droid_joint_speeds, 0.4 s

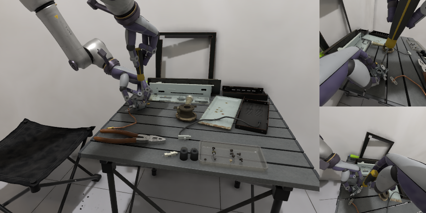R joints -21 70 92 42 -26 -34, 586 20 177, 8 18 -98, 99 7 10, 13, tips 14 36 136, 24 69 138, 6 62 137, -11 28 71. L joints 17 95 62 -112 -35 83, 602 62 23, -30 -55 -78, -88 48 1, 30, tips 18 -29 136, 24 -74 137, 6 -78 137, -11 -28 70. Camera 145 -487 320, 66 63 -40, 69 -72 -1

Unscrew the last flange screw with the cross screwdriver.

[0.23, -0.06, 0.22, -2.12, 0.29, 0.85, 1.00, 0.000, 0.000, 0.000, 0.000, -0.002, -0.002, 0.000, 0.000, 0.000, 0.000, 0.000, 0.000, 0.00, 0.00, 0.00, 0.00, 0.00, 0.00, 0.86, 0.000, 0.006, 0.000, 0.000, 0.000, 0.000, 0.000, 0.000, 0.000, 0.000, 0.000, 0.000]
